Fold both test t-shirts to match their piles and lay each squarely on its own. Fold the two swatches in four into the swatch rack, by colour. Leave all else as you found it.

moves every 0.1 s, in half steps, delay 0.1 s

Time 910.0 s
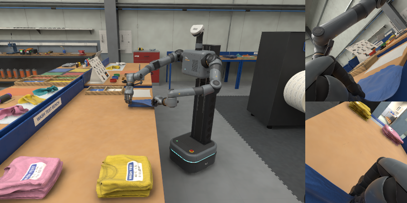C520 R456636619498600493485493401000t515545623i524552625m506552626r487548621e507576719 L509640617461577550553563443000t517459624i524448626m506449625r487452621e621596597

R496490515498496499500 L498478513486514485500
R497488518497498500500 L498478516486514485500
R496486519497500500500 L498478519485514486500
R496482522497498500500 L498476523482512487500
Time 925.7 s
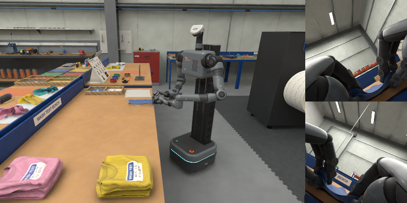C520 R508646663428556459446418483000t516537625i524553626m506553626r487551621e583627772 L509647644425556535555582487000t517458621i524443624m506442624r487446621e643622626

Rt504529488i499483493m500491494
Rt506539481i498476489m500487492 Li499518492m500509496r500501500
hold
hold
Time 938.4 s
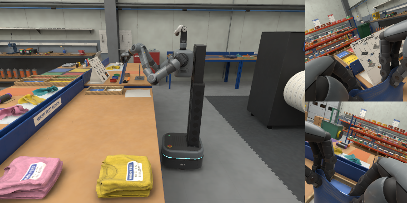C520 R432570757478590463404473491000t516539624i524553626m506553626r487547621e520602798 L432570736482590540594528478000t517458622i524443624m506443624r487448621e504598664

B503501499
B504501500
B505501501
B505501501
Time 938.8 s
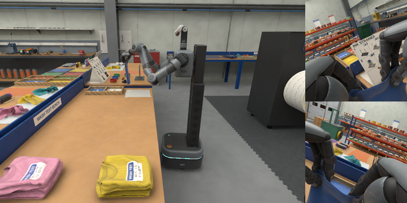C520 R432569757477590463404472492000t516539624i524553626m506553626r487547621e520602798 L432569737482590540593528478000t517458622i524443624m506443624r487448621e503598664

B506501502
L502498498 B507501503
B508501503
B508501503
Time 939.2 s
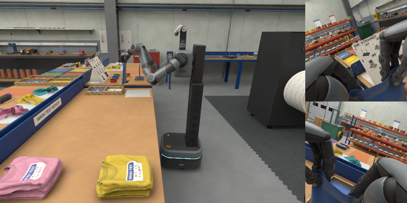C520 R429569756477590463404472491000t516539624i524553626m506553626r487547621e516602798 L429569736482590540594528479000t517458622i524443624m506443624r487448621e501598664

B509501503
B509501504
B510501504
B510501503
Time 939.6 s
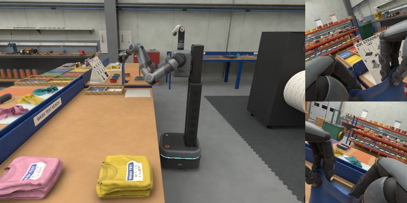C520 R425569755478590463404472490000t516539624i524553626m506553626r487547621e512602798 L425569734481590540594528480000t517458622i524443624m506443624r487448621e498598663

B510501503
B511501503
B511501504
B511501503
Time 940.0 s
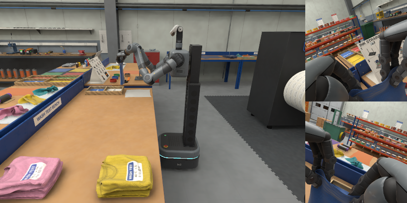C520 R420569753478590463405472489000t516539624i524553626m506553626r487547621e506602797 L420569732481590539594528481000t517458622i524443624m506443624r487448621e494598662

B511501503
B511501503
B510501503
B510501503
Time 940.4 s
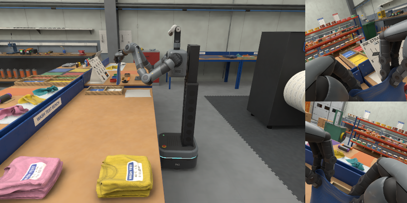C520 R414569751479590463405472487000t516539624i524553626m506553626r487547621e500602796 L415569731480590539594528482000t517458622i524443624m506443624r487448621e490598661

B509501503
B509501503
B509501503
B508501503
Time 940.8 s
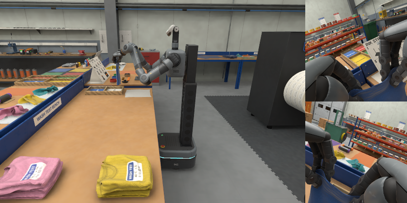C520 R410569749479590462405472486000t516539624i524553626m506553626r487547621e496602796 L411569729480590539594528483000t517458622i524443624m506443624r487448621e487598660

B507501502
B507501502
B506501502
B505501502
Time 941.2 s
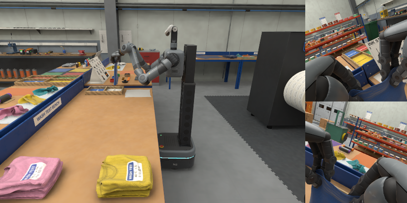C520 R407569748479590462405472486000t516539624i524553626m506553626r487547621e492602795 L408569728480590539595528484000t517458622i524443624m506443624r487448621e484598660

B504501502
B504501502
hold
B501501501
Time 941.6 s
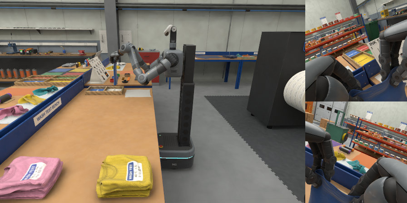C520 R404569747480590462405472485000t516539624i524553626m506553626r487547621e489602795 L406569727480590539595528485000t517458622i524443624m506443624r487448621e482598659

hold
hold
L500500500 B500500500
R500500500 L500500500
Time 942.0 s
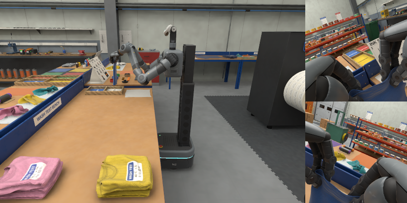C520 R404569747480590462405472485000t516539624i524553626m506553626r487547621e489602795 L406569727479590539595528485000t517458622i524443624m506443624r487448621e482598659

hold
hold
hold
hold
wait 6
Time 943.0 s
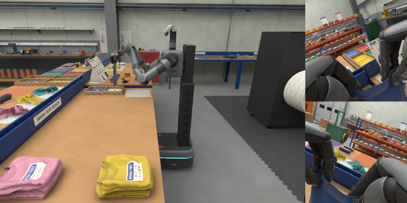C520 R404569747480590462405472485000t516539624i524553626m506553626r487547621e489602795 L406569727479590539595528485000t517458622i524443624m506443624r487448621e482598660

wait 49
R490500495 L492498494
R481500489 L481498487
R469500482500498502500 L469500478500498502500
R461502480500498504500 L461502474
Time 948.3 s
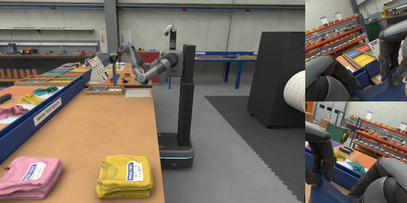C520 R401569746480590462405472485000t516539624i524553626m506553626r487547621e488601794 L403569726479590539595528485000t517458622i524443624m506443624r487448621e481597659

R459502482500498504500 L459500474500498502500
R459500484500498502500 L459498476500496504500
R461500484500498502500 L463500478
R461500486500498504500 L465500478
